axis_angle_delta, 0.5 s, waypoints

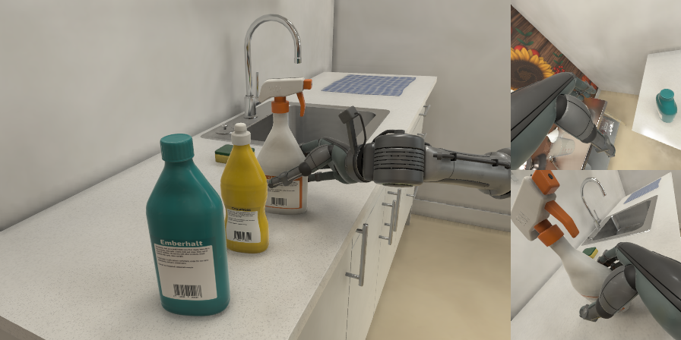R 513 -514 998, 77 -47 -43, -52 -86 0, 93, tips 18 0 147, 25 110 149, 5 111 149, -15 112 145, -32 108 129. L 702 -102 1345, 0 0 -100, -100 0 0, 114, tips 18 13 147, 25 -124 148, 5 -124 149, -15 -125 145, -33 -123 122. Camera 765 168 1308, -26 -88 -39, -96 29 -4

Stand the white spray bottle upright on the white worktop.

right position: -2.1 1.2 1.1; gripper: 9.8; thumb: 0.0 -0.3 0.0; index: 0.0 0.4 0.0; middle: 0.0 0.4 0.0; ring: 0.0 0.4 0.0; little: -0.1 0.8 -0.3
left position: 0.0 0.0 0.0; rotation: -0.67 -0.74 -0.05 0.1
